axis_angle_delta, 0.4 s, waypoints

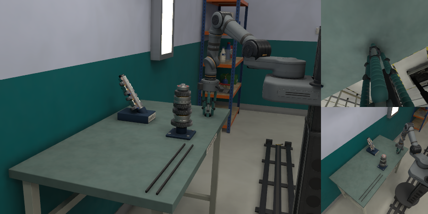R 458 -245 17, 0 1 -100, 14 -99 -1, 38. Base. Camera 116 1547 516, 32 -91 -25, -94 -34 2

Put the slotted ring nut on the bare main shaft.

position: 1.5 10.7 11.2; rotation: -0.01 -0.01 1.00 15.3; gripper: 2.9
base: 0.0 0.0 0.0
